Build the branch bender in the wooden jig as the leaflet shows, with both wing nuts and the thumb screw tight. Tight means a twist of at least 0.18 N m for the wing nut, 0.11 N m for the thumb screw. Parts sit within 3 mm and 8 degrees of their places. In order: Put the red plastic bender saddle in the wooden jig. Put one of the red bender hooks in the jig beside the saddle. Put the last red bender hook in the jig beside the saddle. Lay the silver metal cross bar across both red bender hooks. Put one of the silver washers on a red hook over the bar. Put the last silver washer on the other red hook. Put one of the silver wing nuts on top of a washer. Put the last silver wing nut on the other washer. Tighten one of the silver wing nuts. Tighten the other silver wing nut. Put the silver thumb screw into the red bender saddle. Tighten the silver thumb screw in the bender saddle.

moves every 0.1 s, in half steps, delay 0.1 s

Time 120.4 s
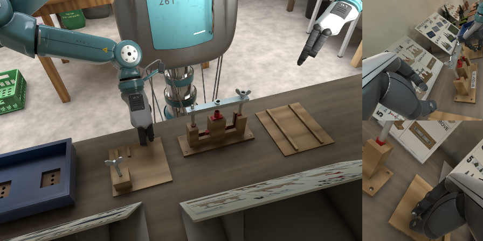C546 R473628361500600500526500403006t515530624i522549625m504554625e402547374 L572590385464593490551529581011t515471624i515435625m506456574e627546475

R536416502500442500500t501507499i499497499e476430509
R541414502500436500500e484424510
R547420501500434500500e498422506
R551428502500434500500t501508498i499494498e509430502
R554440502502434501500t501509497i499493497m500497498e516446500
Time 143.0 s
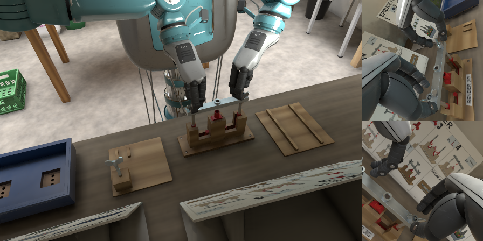C546 R503598361500600500532500405026t513527624i519568624m504567625e425537367 L533597371500600500556500583026t515474624i521432626m504433626e612539424

R502474501i502498501 L502476501
Li500501500
hold
hold
R481498497500486494500 L494498498501518498500t500502500i500498500m500498500
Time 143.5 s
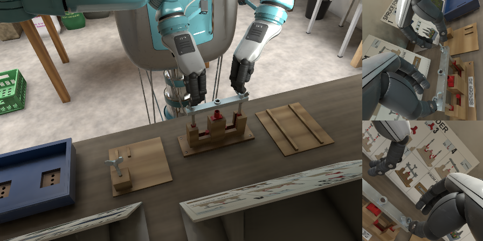C546 R504594362500600500532500405024t514528624i521567625m504566625e425535367 L534594371500600500556500583024t515473624i521434626m504433626e612538424

R458496493502470486500 L485496492501538498500t500506500i500495500m500495500
R425494485504456480500 L474492488500552500500t500505500i500495500
R405490481503448476500 L468492485500560500500
R401488482500450476500 L471496485500558500500
R405490483499456477500e373498599 L475502486500552500500
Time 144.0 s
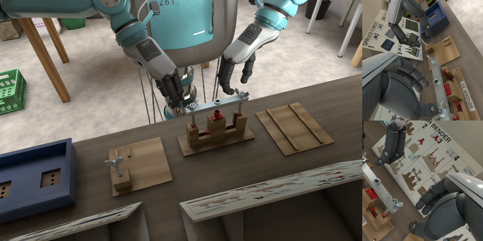C546 R485592358516599505564493424024t515528624i521567625m504566625e389538382 L528593368501600500587499550034t515478624i521429626m504428626e608537419

R415490484497460479500e409490588 L481508488499544502500
R428492485496464480500 L485512492499532502500
R437494484495468482500 L491514498500524500500
R444494485495470482500 L494510498500518500500
R455494490495472485500 L498508499500510500500
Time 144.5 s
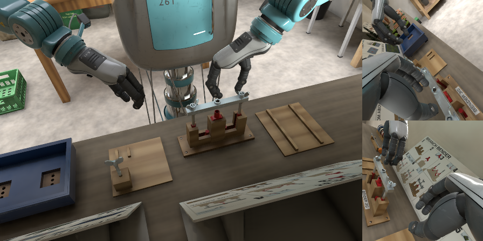C546 R467590355531595509582477448024t515528624i521567625m504566625e372539400 L524596366500600500597500523034t515478624i521428626m504428626e603542414

R470496495495478488500
R486498498498486493500 L501500498
hold
hold
L500502500
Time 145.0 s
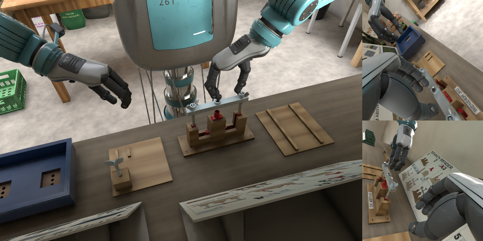C546 R463589354536593510586471458024t515528624i521567625m504566625e371540402 L524596366500600500598500522034t515478624i521428626m504428626e603542414

L500512500
L502524501
L502524501e498504499
L500518500500496500500
L500510497500470497500
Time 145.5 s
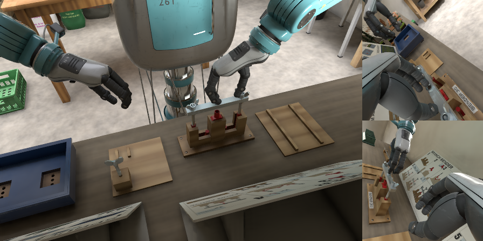C546 R463589354536593511586472458024t515528624i521567625m504566625e371540402 L524601366500600500597500525034t515478624i521428626m504428626e603543414

L501506498500444497500
L502502501500430500500
L502502501500426500500
L507502501500426500500
L516502503500426500500t501501500i499498500
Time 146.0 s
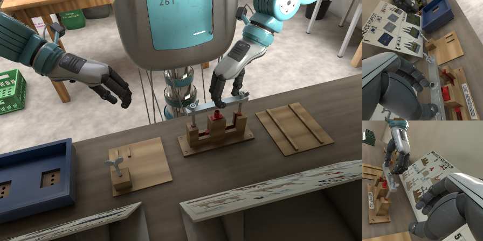C546 R463589354536593511586472458024t515528624i521567625m504566625e371540402 L525601366501600501568499573034t514477624i521429625m504428626e605539416

L519500506499426502500i500499500
L519500506497426500500
L520500507498426499500t502504501
L525500508498424499500e477508480
L529502509500424500500t500504500e476506479
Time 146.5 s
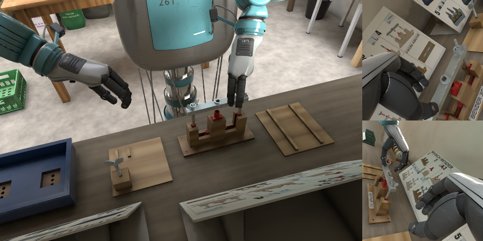C546 R463589354536593511586472458024t515528624i521567625m504566625e371540402 L531601367500600500500500600034t517477625i521428625m504428626e602543413

L529500509500426500500e470508476
L529500509501428498500t498503500e464512474
L523500510501426498500t497499500i500503500m500503500e463512473
L503504508501422498500t497496500i500505500m500506500e439500460
L485506505498424499500i500505500e420478451
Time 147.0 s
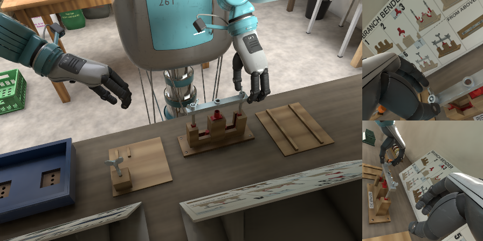C546 R463589354536593510586472458024t515528624i521567625m504566625e371540402 L536601370500600501442499581032t517477624i521430625m504431626e592545406

L485504502498450499500t498501500i500505500m500506500e441476467
Li500505500m500506500
Li500505500m500506500
L502500501500500500500i500501500m500506500
Li500499500m500506500
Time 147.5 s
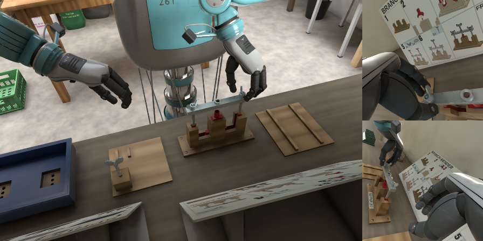C546 R464589354536593511586472458024t515528624i521567625m504566625e371540402 L534602370500600500425500566025t515478624i521436626m504440626e585542402

L497500500m500506500
Lm500506500
Lt500494499i500504499m500502498
Lt501482496i499512496m500505496
Lt503470490i499520493m500509494
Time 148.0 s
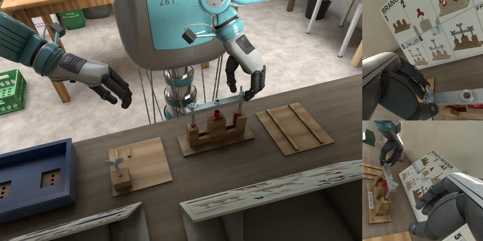C546 R463589354536593511586472458024t515528624i521567625m504566625e371540402 L534602370500600500425500566016t515472623i521438625m504445625e585542402

Lt504466485i499524489m501512493
Lt503472487i499520491m501510495
Lt502479492i500517493m501510496
L498504499500506500500t502484494i502512496m500508497
L497506500500532500500t502484493m500507497e515468508
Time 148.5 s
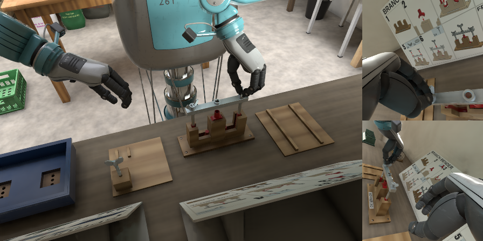C546 R464589354536593510586472458024t515528624i521567625m504566625e371540402 L534601370500600500426501567000t517460621i520447622m505449623e585541402

L496508502502564501500t502483492i500512495
L497508503503588500500t502482491i500513494m500504498
L497508503503602500500t502481491
L497508503503610500500t502480490i500514493m500504498
L496508505502612501500t502479489e577492567
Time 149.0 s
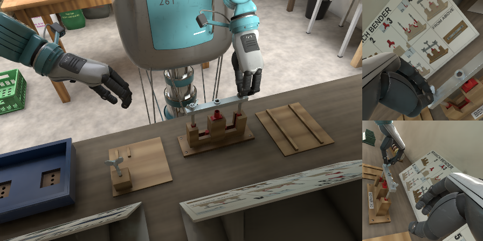C546 R463589354536593511586472458024t515528624i521567625m504566625e371540402 L534601370501600500503500600000t518460621i522447623m504453622e601535413

L498508506502608501500e558484559
L498510509503602500500t501477488i498515492m500505497e535476542
L498508509503590500500
L498508509503576503500
L499508510503568503500
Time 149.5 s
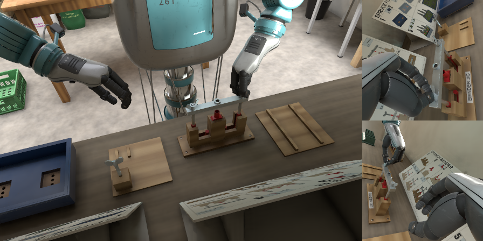C546 R463589354536593511586472458024t515528624i521567625m504566625e371540402 L534601370500600500574500568000t520460621i521445623m504456620e610528422

L501508508502564501500
L498508509501564498500e501536493
L499508510501560498500e499544492
L498508511503548500500
L499508513503534500500
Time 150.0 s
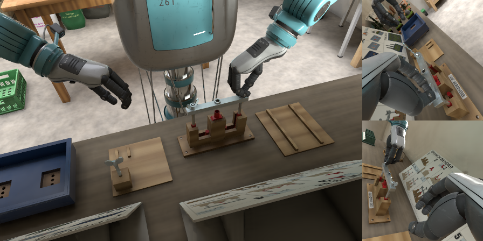C546 R463589354536593511586472458024t515528624i521567625m504566625e371540402 L534601369500600499596500529000t523459621i521444623m504458619e609534421

L499508513
hold
hold
L500500503500500500500
hold
hold
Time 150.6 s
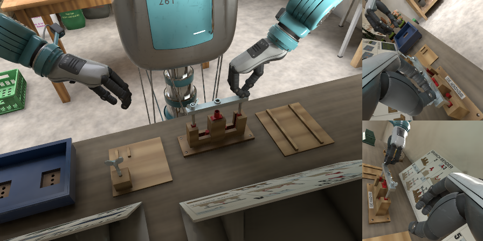C546 R463589354536593511586472458024t515528624i521567625m504566625e371540402 L534601369500600499597501524000t523459621i521444623m504458619e609535420

hold
L500500500500500500500
hold
hold
hold
L499504507503480497500t497479489i498518491m500499500
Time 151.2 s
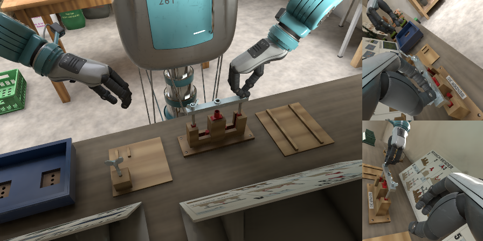C546 R463589354536593511586472458024t515528624i521567625m504566625e371540402 L534601369499600499597501525000t523459621i522445623m504458619e609535420

L498508511503454497500t496485494i499512495m500494503
L498510514503440500500t493501500i499500499m499484505
L495510517503438500500t491512503i498490502m499479506e509488511
Re501502498 L496510510502438501500t494515504i500487503m500483504e509528508
L497506503502444501500t497517504i499487503m500489502e507536504
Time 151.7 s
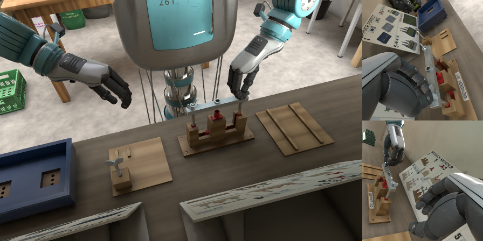C546 R463589354536593511586472458024t515528624i521567625m504566625e371541402 L534601370501600500569499572013t514464622i522435625m504437625e611531423

L502502501500454500500t500518504i499495501
L500490500499474502500t501508501i499500500m500498500
L500478500t501499500
L500468500
L500464500
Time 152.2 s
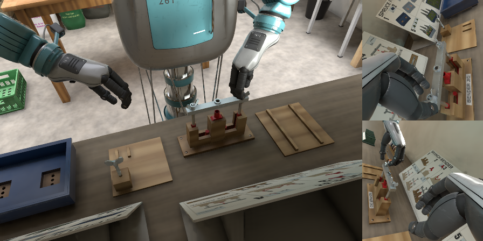C546 R463589354536593511586472458024t515528624i521567625m504566625e371540402 L534597371500600500557500582026t515475625i521433626m504434625e611532423

R500500500 L500476500t500498500
hold
hold
hold
R498508490503514508500i500499500 L535496512496500510500t500505500i500495500m500495500
R497520479507530517500 L574492525494500522500t500508500i500492500m500492500
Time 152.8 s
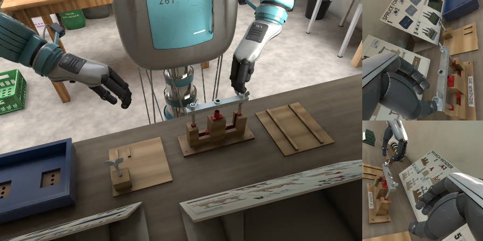C546 R463590353534593510585474454024t515528624i521566625m504566625e371540402 L536594371498600499557502582026t515474625i521433626m504433625e614531427

R498532466507544525500 L600488537493500526500
R496542454507554528500 L606488540493500526500
R489548443505560528500 L607488538493500526500
R487552438503560527500 L605488539493500526500
R490550441500560527500 L593490534495500524500
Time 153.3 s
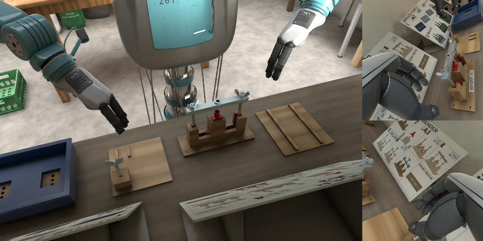C546 R461600342517598505562494422024t515528624i521566625m504566625e377538393 L560591380476597493554519582040t515480625i521425626m504426625e628538463

R494544449496558526500e550502446 L574494525494500522500
R496530462496546520500e544502456 L542496513497500513500
R496516478497532513500 L514498505
R497508492499516507500
R498504496
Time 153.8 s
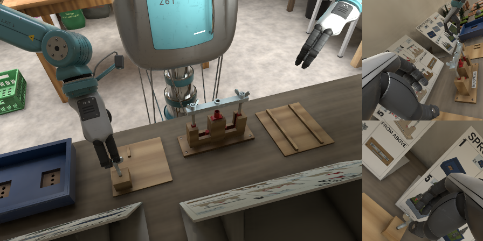C546 R459608332501600500527500404024t515528624i521566625m504566625e387539384 L572589385464593490551528581040t515481625i521425626m504426625e628540474

R500502500
R500500500499500502500
hold
hold
R499508502
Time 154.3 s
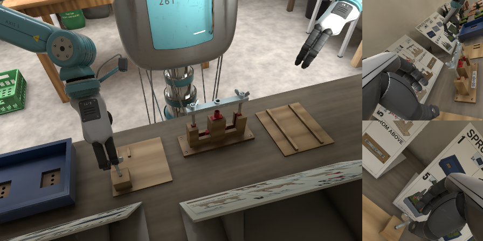C546 R459608332500600499526500404024t515528624i521566625m504566625e387539383 L572589385464593490551528581040t515481625i521425626m504426625e628540474

R499516502
R500524500
R500528500501498498500
R500526500
R499520502
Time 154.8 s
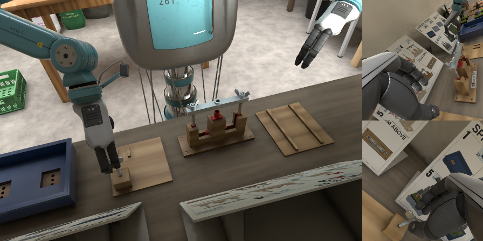C546 R459614332500600500527500404024t515528624i521566625m504566625e388542383 L572589385464593490551528581040t515481625i521425626m504426625e628540474

R500512500
R500508500
hold
hold
hold
